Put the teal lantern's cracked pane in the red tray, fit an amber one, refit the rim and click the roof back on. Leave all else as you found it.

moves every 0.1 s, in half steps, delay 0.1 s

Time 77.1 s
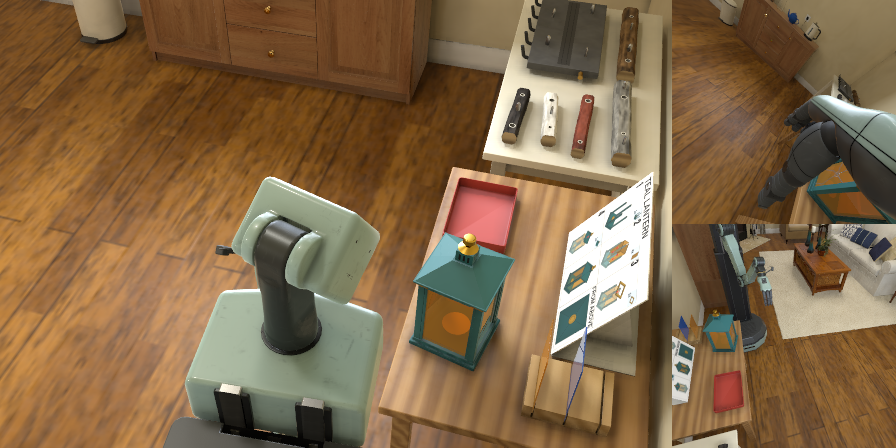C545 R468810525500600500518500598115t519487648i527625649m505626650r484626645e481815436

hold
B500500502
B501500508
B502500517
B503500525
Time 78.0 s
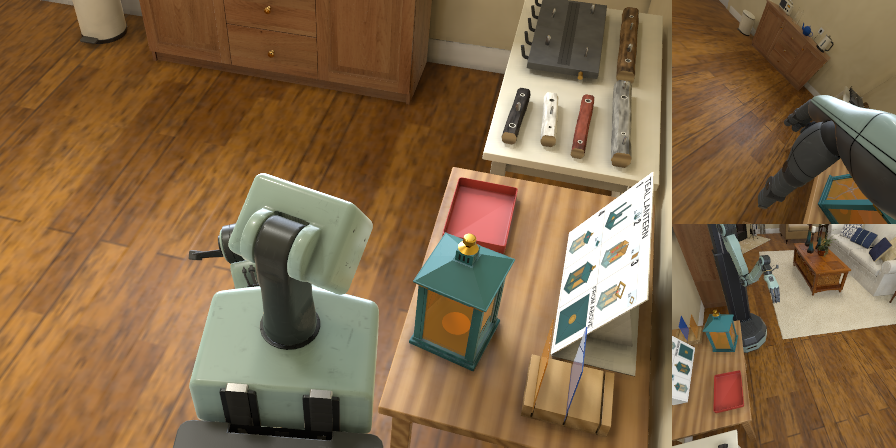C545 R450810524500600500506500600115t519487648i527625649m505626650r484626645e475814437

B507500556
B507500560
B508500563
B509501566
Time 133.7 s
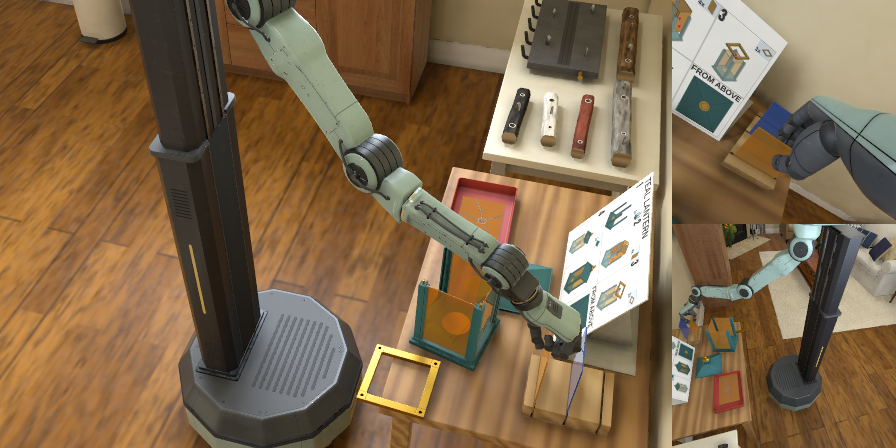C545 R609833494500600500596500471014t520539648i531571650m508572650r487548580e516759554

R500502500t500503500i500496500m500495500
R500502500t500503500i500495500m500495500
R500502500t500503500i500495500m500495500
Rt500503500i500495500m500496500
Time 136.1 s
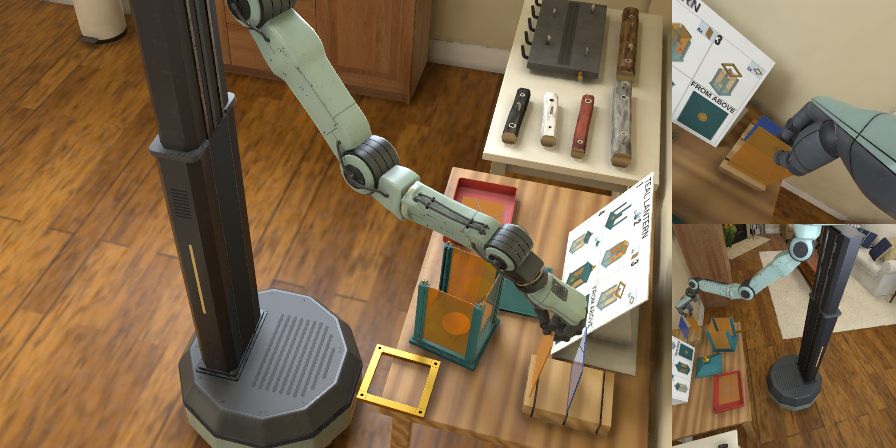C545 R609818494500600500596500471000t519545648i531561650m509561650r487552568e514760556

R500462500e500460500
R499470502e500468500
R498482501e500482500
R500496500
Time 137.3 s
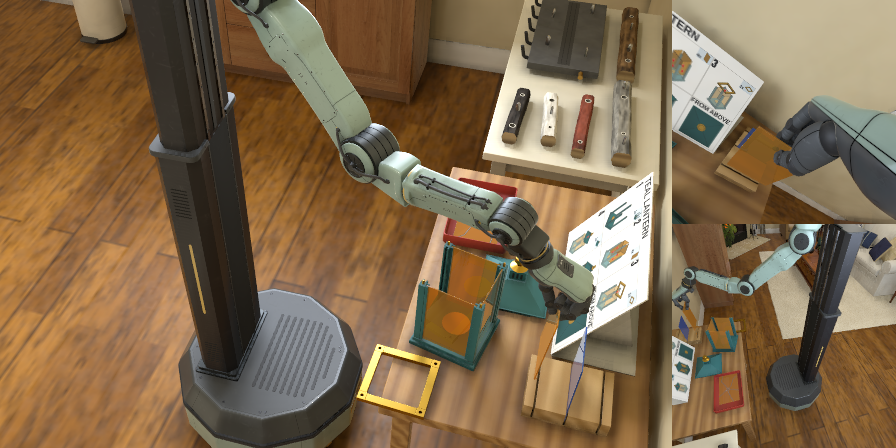C545 R609800495500600499596499471000t519545648i531561650m509561650r487552568e514753556

R468408532500504500500
R456422542498504501500
R447436549499506502500
R441446557499506502500
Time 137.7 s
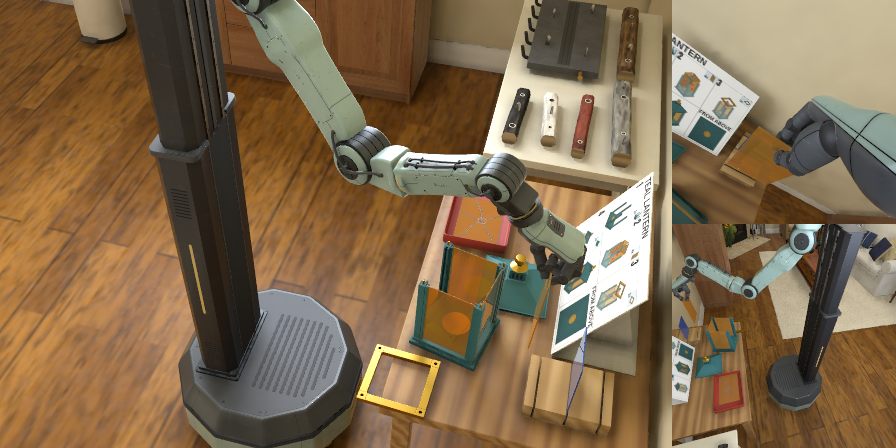C545 R600780504501600497594498467000t519545648i531561650m509561650r487552568e510760561

R439450562499506502500
R432458568499508502500
R427466571499508502500
R424478574497508503500
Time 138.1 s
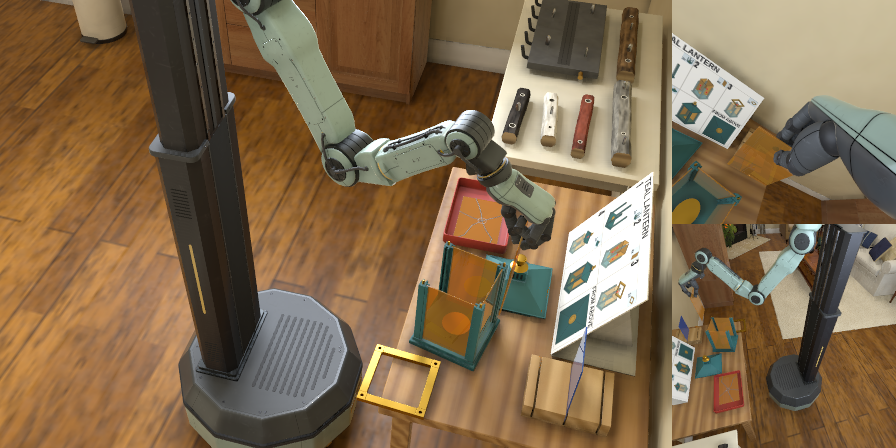C545 R587771516502600495593496463000t519545648i531561650m509561650r487552568e504766568

R422490577496508501500
R422502577498508501500
R422514575499508502500
R426522574499508502500
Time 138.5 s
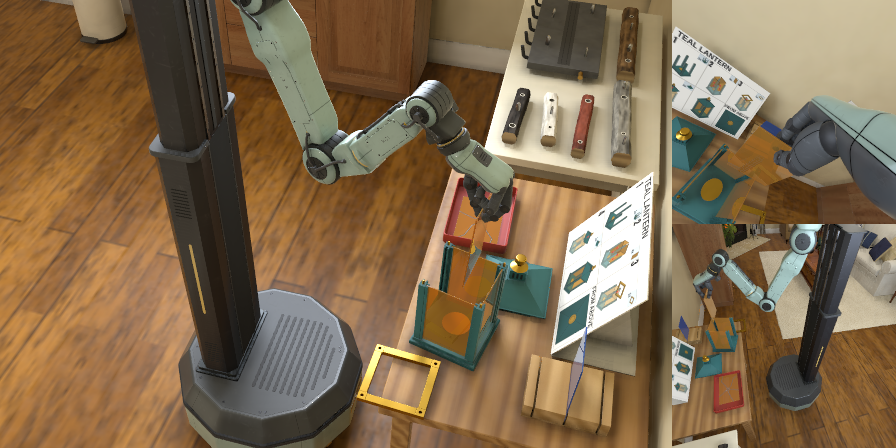C545 R568770534502600491590494456000t519545648i531561650m509561650r487552568e490777583

R429524571499508502500
R442522558499506502500
R463522536499504502500
R482518518
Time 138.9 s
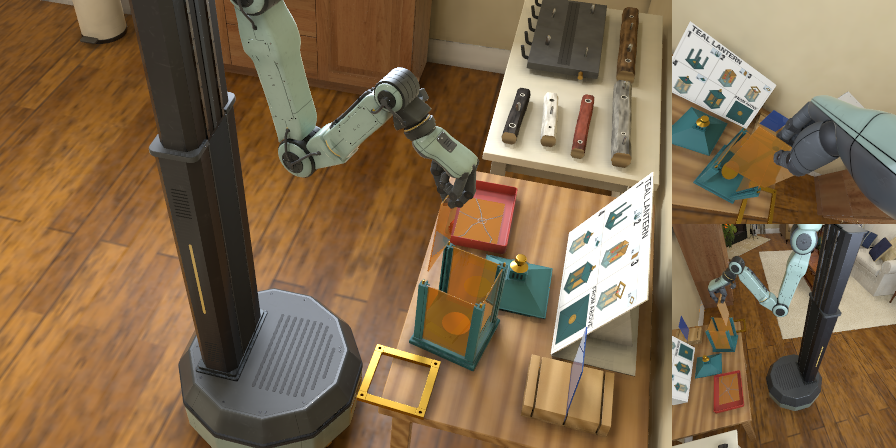C545 R556774546502599489588493452000t519545648i531561650m509561650r487552568e479782592

R495510506
hold
hold
hold
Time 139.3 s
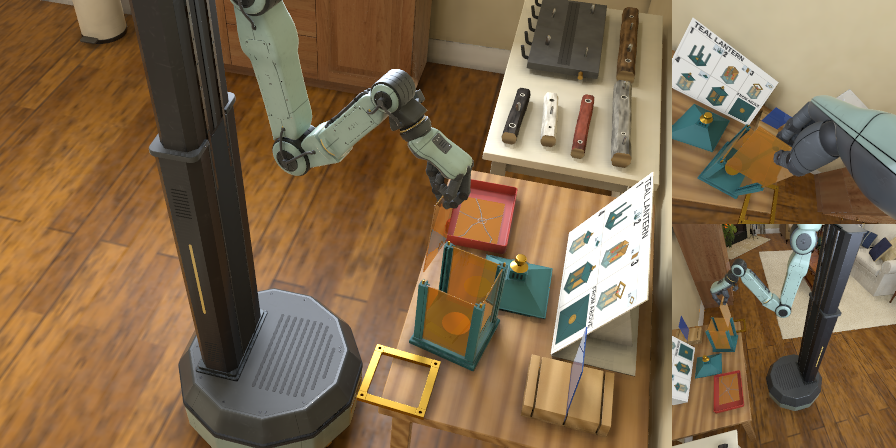C545 R555776547501599489587494452000t519545648i531561650m509561650r487552568e475783595

hold
R500508500
R500516500499500498500
R500516500
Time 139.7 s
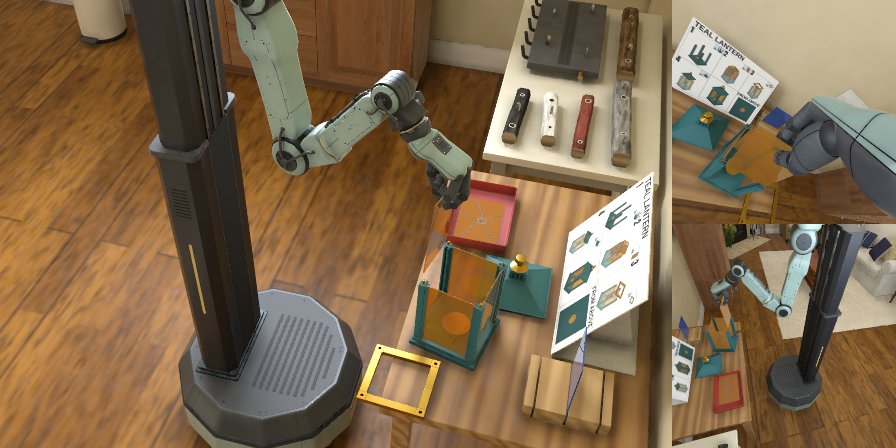C545 R555778547501599489587494452000t519545648i531561650m509561650r487552568e473783596

R500510500497500497500
R500506500
hold
hold
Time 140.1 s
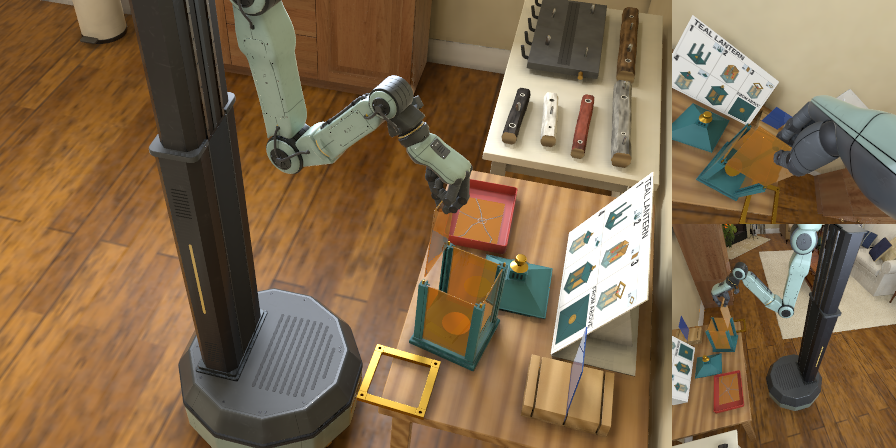C545 R555780547503599488587492452000t519545648i531561650m509561650r487552568e471783597

hold
hold
hold
R500496500
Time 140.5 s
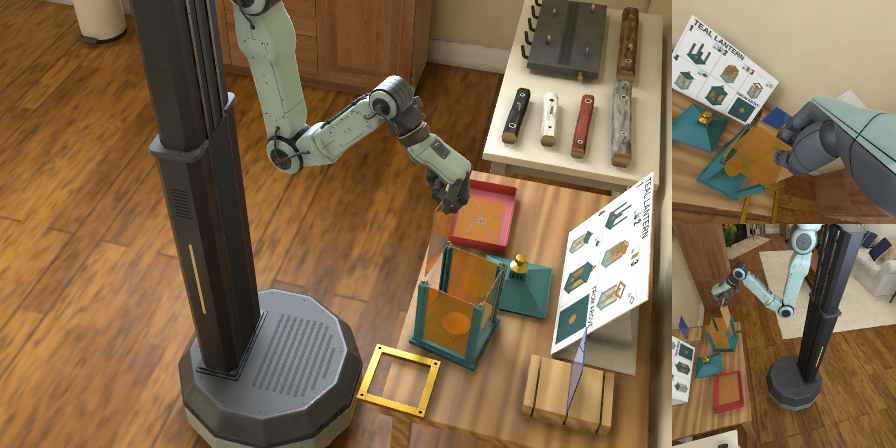C545 R555780547503599488587492452000t519545648i531561650m509561650r487552568e471783597

R502496499501500498500
hold
hold
hold
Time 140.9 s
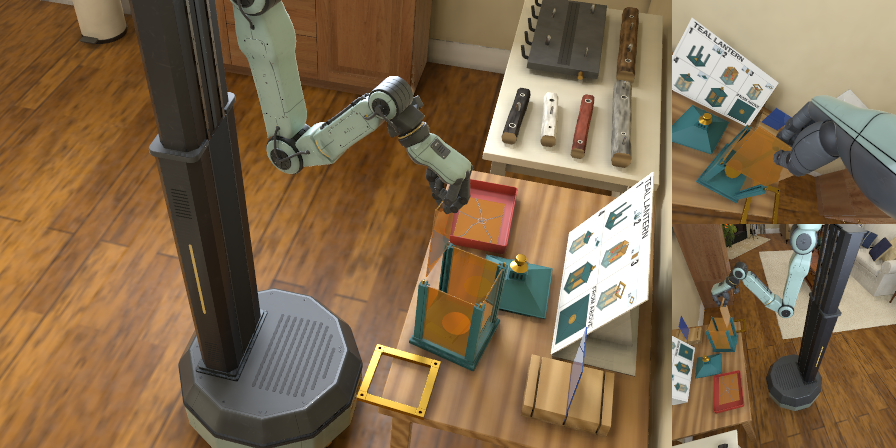C545 R556780547504599489587491452000t519545648i531561650m509561650r487552568e471783597

hold
hold
R500502500501500502500
R500506500
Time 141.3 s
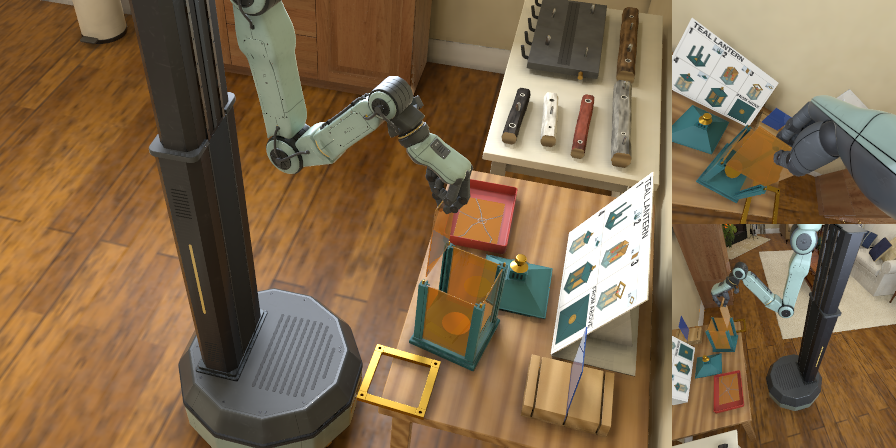C545 R555780547503599489587492452000t519545648i531561650m509561650r487552568e471783597

R500508500499500502500
R498510501
R501510502
R501508504
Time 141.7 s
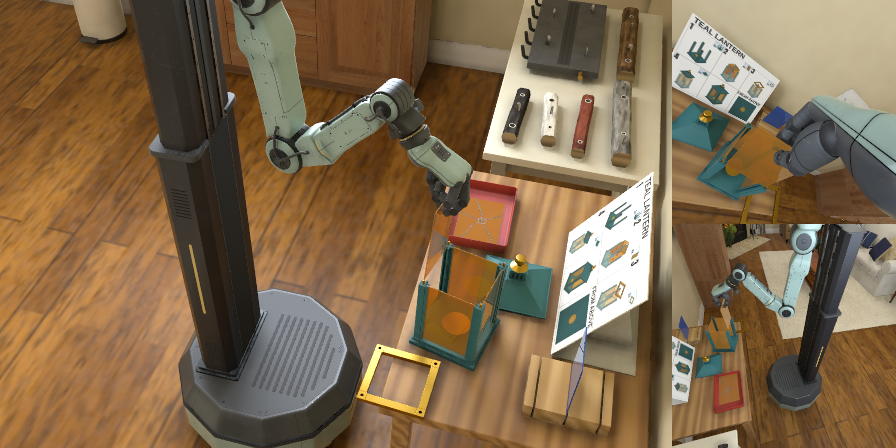C545 R556782547502599488587492452000t519545648i531561650m509561650r487552568e470784598

R502504506
R501504504
R500504500502500499500
R497506497503500497500
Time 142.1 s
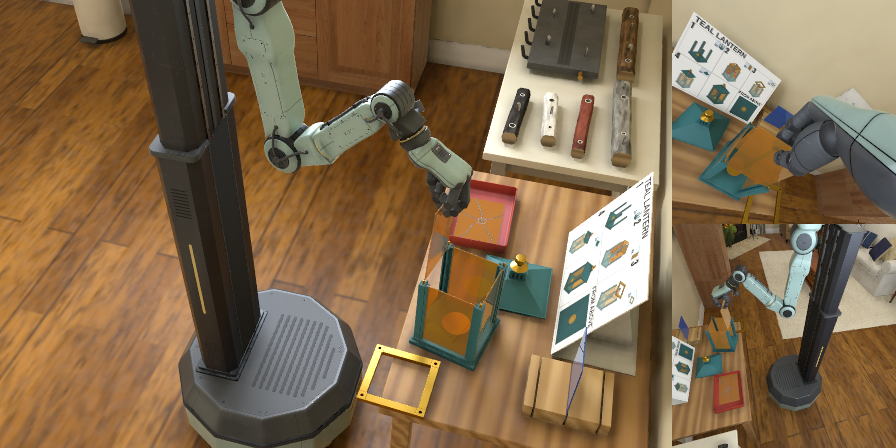C545 R556783548502599488587493452000t519545648i531561650m509561650r487552568e470784598

R496506493505500496500
R495506491
R496502493502502499500
hold
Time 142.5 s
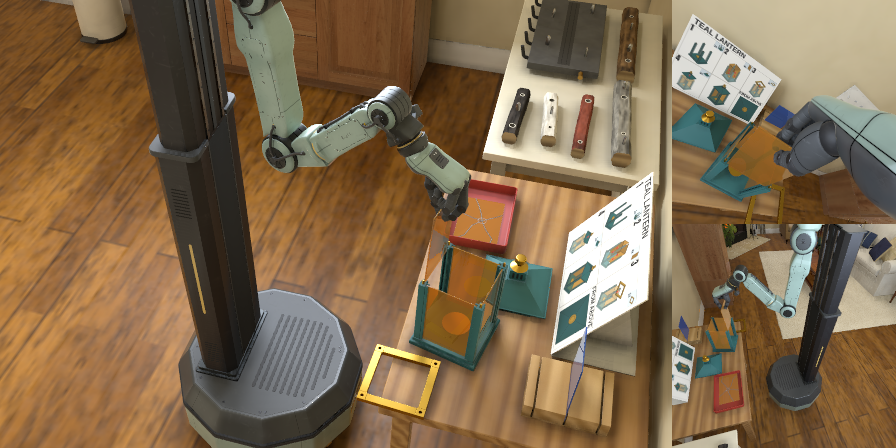C545 R555785546504600491587493452000t519545648i531561650m509561650r487552568e469784599

hold
R497510497503500497500
R495522491505500496500
R492528488505500496500
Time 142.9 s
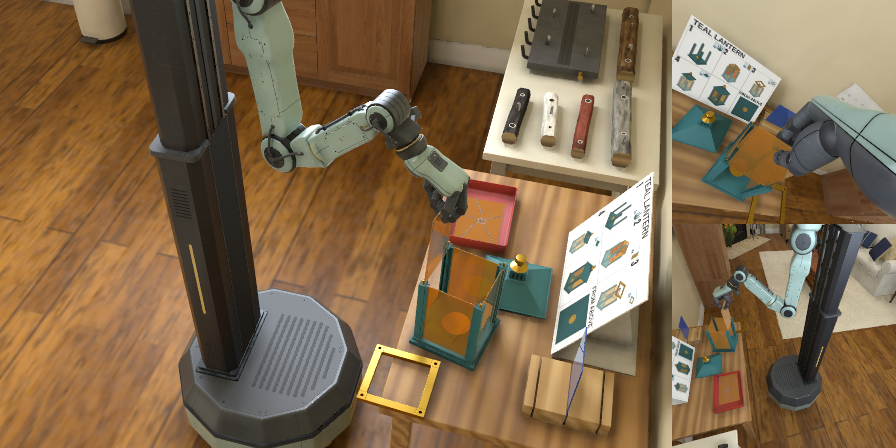C545 R555787545505600494587492451000t519545648i531561650m509561650r487552568e467784599

R493534490505500496500
R496548495505500496500
R498560499
R498568501
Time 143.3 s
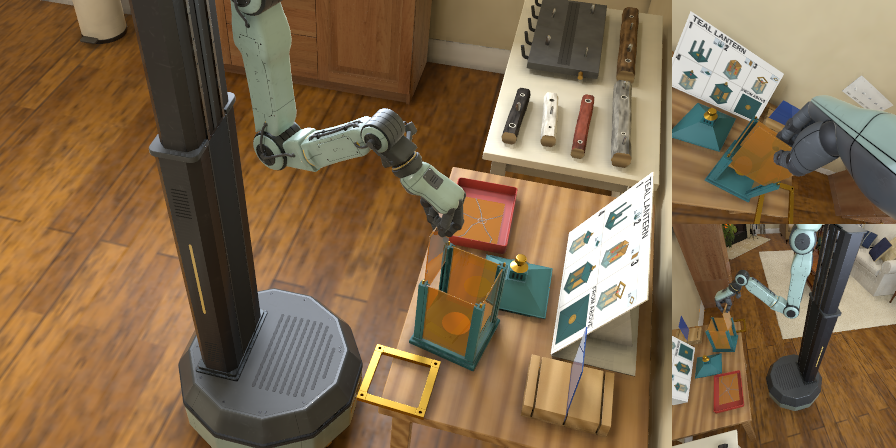C545 R554798544507600497587493451000t519545648i531561650m509561650r487552568e462784603

R498570501
R501570502
R501570502
R501572502
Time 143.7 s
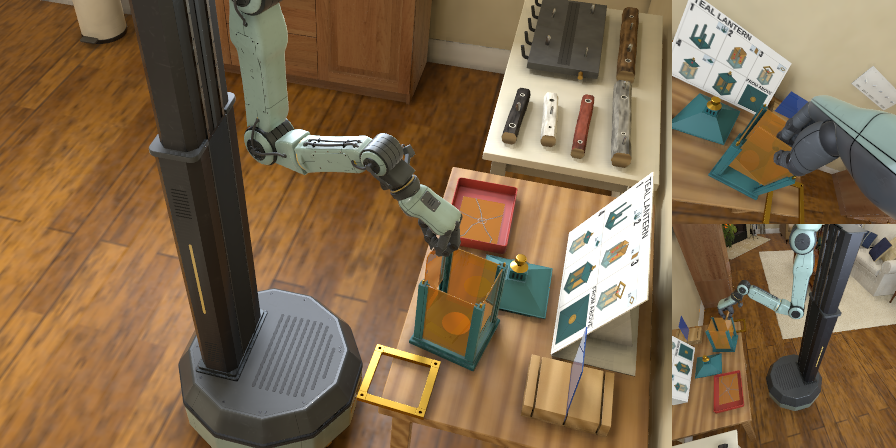C545 R554812544507600497587493451000t519545648i531561650m509561650r487552568e457784606

R498570501
R498560501
R501548502
R501534502
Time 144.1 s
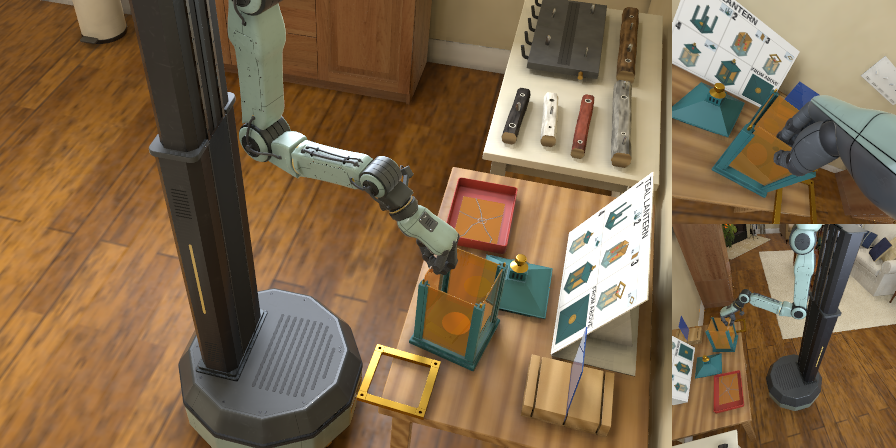C545 R554827544507600497587492451000t519545648i531561650m509561650r487552568e454784609

R498522501
R498512501
Rt503521492i498491496m498491495
hold
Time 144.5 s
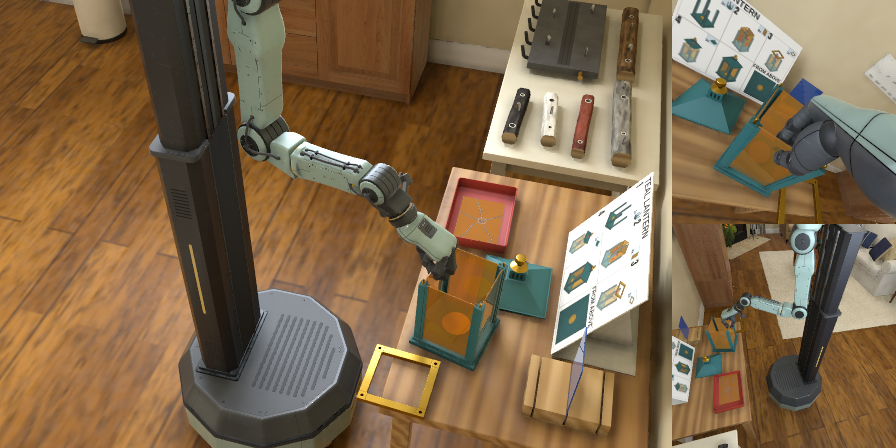C545 R554830544508600497587492451000t519545648i531561650m509561649r487552568e453784609

hold
Rt502516495i498493497m500493497
R500506500t501505498i499497499m500497499
Rt500499500i499500500m501500500
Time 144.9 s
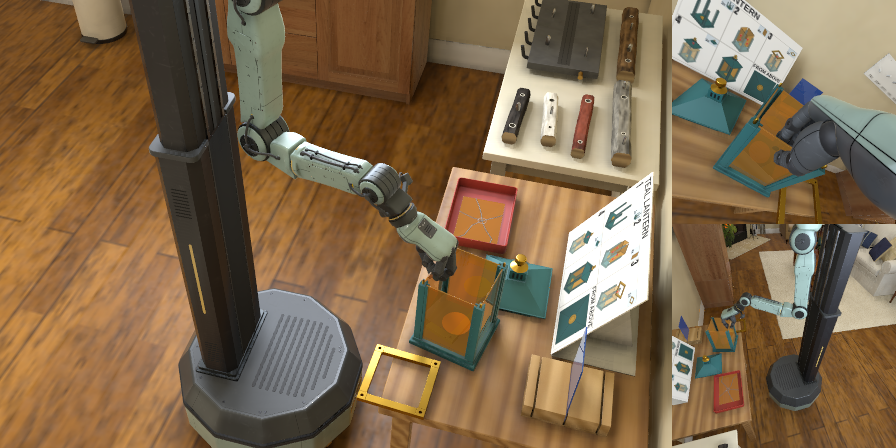C545 R554830544508600497587492451000t519545648i531562650m508562650r487552568e453784609

R500504500i500501500m500501500
R500502500t500499500i500501500
Ri500501500m499501500
Rt500498500i500503500m500503500
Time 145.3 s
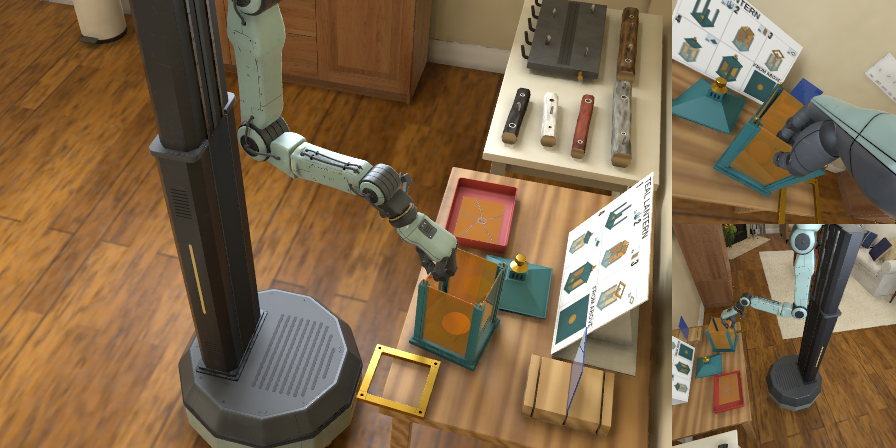C545 R554830544507600497587492451002t519542648i531563650m508563650r487552568e453784609

Rt500493500i500509500m500510499r500498503
Rt500490500i500512500m500513500r500497507
Ri500511500r500497508
Rt500497500m500505500r500499507
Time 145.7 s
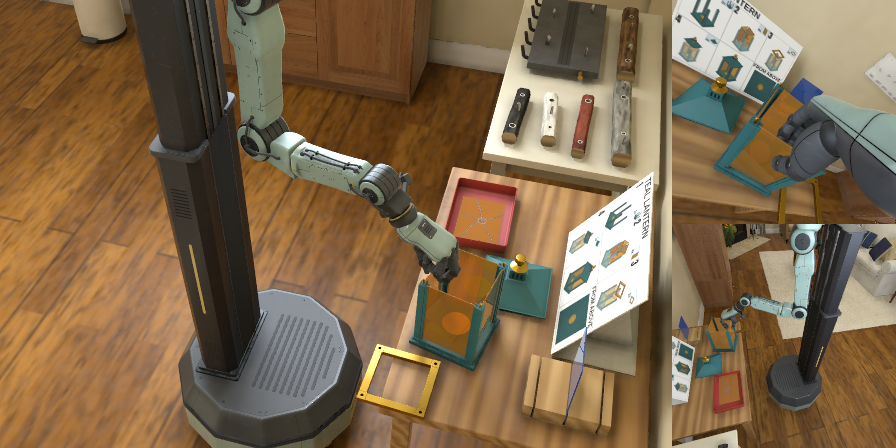C545 R554830544507600497587492451023t519534648i531575650m507576650r487549574e453784609

Rm501502500r500499505
Rt500502500
R500488500
R500470500
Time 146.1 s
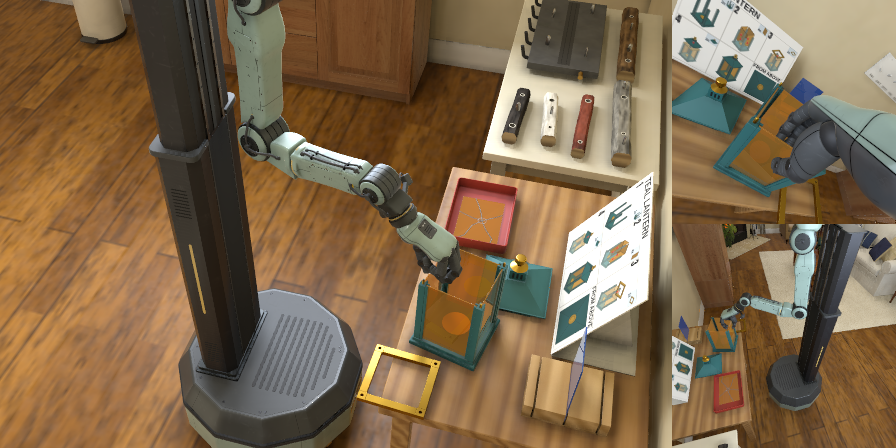C545 R554829544507600497587492451024t519534648i531578650m508578650r487548579e453784609

R500446500
R498422499
R488414487500498500500t500495501i500504500m500504500
R470420469501494502500i500505500m500505500
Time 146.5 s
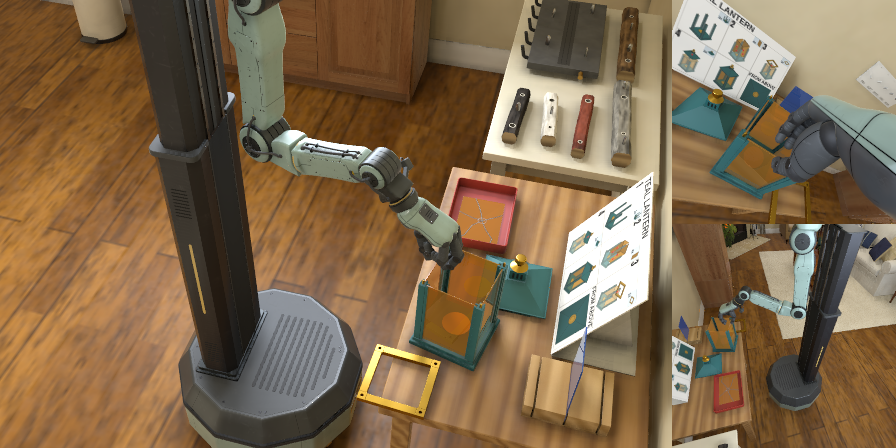C545 R553814543508600497587491451026t519534648i531578650m508579650r487548579e455784608

R454442451501492504500
R439476434502492506500
R433508428502490506500
R433530428502490506500
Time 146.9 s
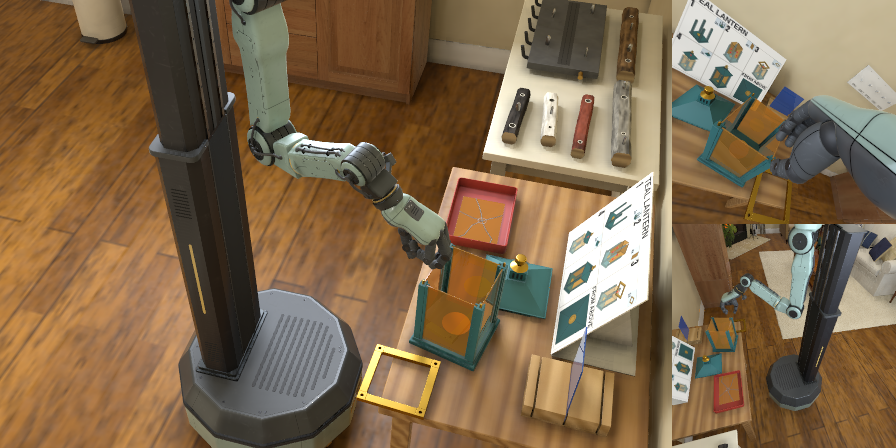C545 R540808530506600498590494457033t519530649i531582650m508583650r487548579e460784604

R437548435502492506500
R446562443501492504500
R451572447499492504500
R453576451499494504500
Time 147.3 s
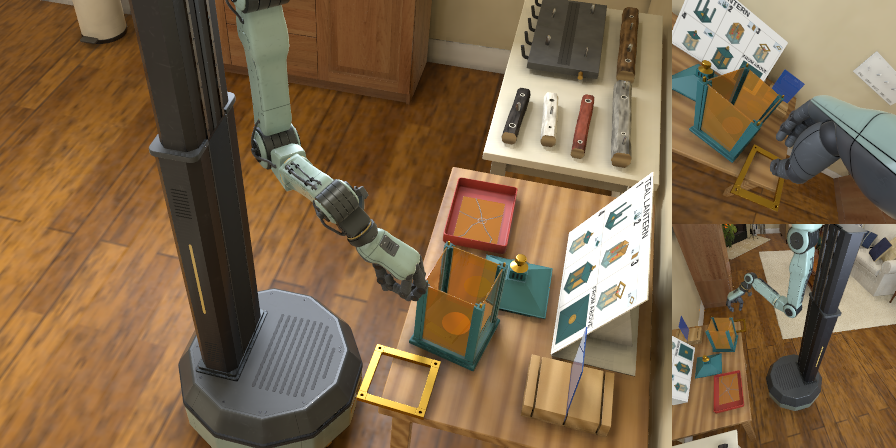C545 R529819519503600500593497463033t519530649i531582650m508583650r487548579e461784601

R458580456499494504500
R464586463
R470592469499496502500
R477596478
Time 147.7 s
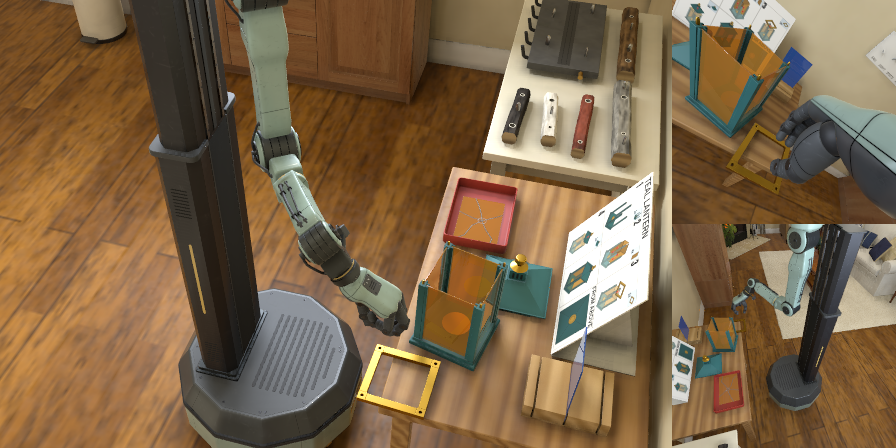C545 R520837509501600500594499467033t519530649i531582650m508583650r487548579e462784597

R485596486499498502500
R494592493
R499576498
R501554502
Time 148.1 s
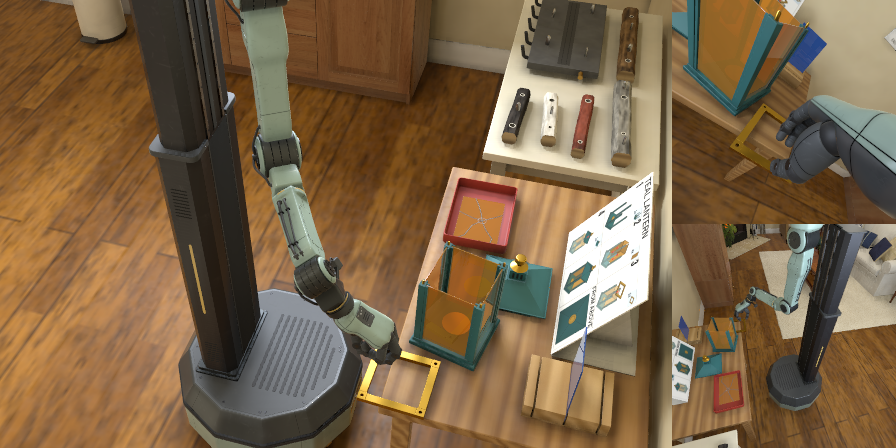C545 R517860506500600500595500468033t519530649i531582650m508583650r487548579e463783591

R500528500
R500510500
hold
hold
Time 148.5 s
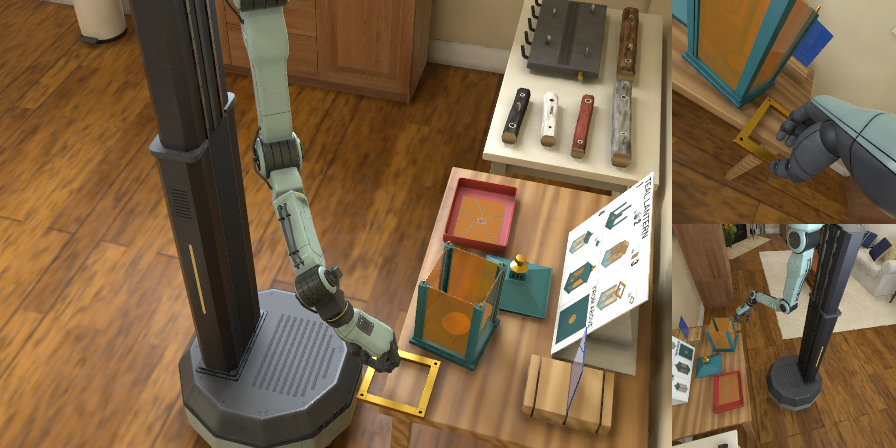C545 R517864506500600500595500468033t519530649i531582650m508583650r487548579e463783591

hold
hold
R498512501
R498526501
R498538499498502499500
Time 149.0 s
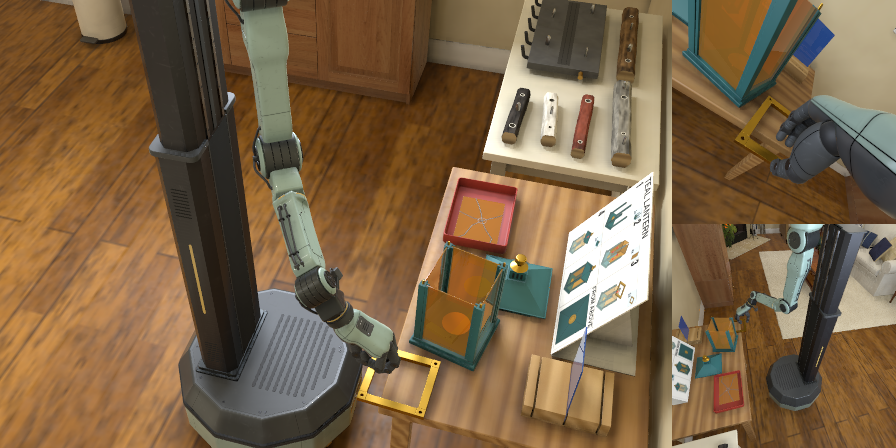C545 R517867506500600500595500468033t519530649i531582650m508583650r487548579e464783590

R498542499t500504500i500498500m500498500
R498536501t500508500i500495500m500495500
R500524500i500495500
R500512500t500506500i500495500m500495500
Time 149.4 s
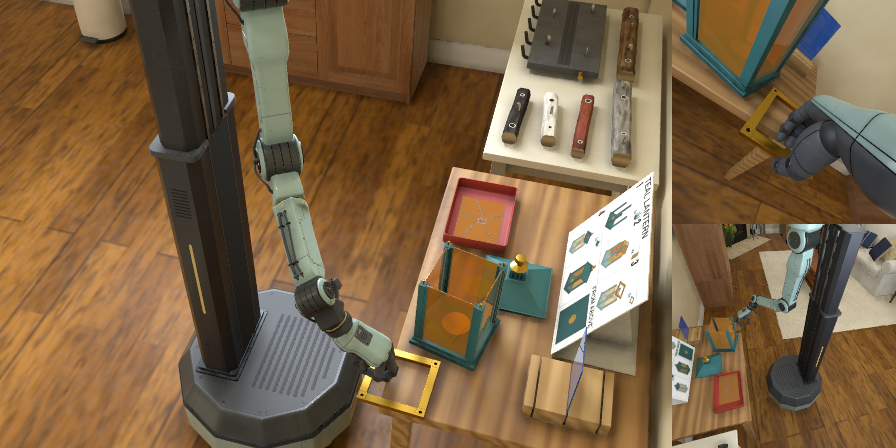C545 R517874506501600499595499467023t519537649i531578650m508579650r487548579e464783588

R500504500t500505500i500495500m500495500
R500502500t500500499i500495500m500495500
R502502499i500495500m500495500
R502504499t501506498i499498499m500498499
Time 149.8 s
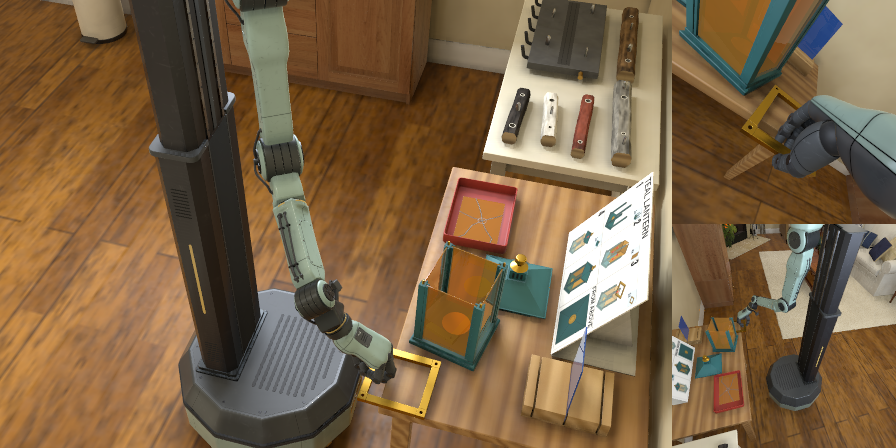C545 R517875506501600499595499467016t519538649i531574650m508574650r487548579e464783587

Rt502519495i499495498m499495497r500501498
Rt503528491i498491496m499491495r500500496
Rt503528490i498487496m499489495
Ri498487495m499488494r500500497
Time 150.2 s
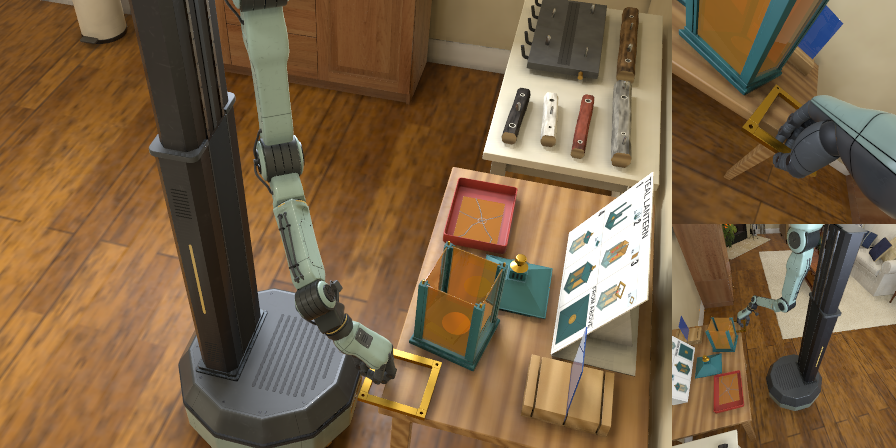C545 R517875506501600499595499467012t519542648i530573650m508574649r487548576e464783587

Rr500500497
R500502500r500500497
Rm500488495r500501497
Rr500501497
hold
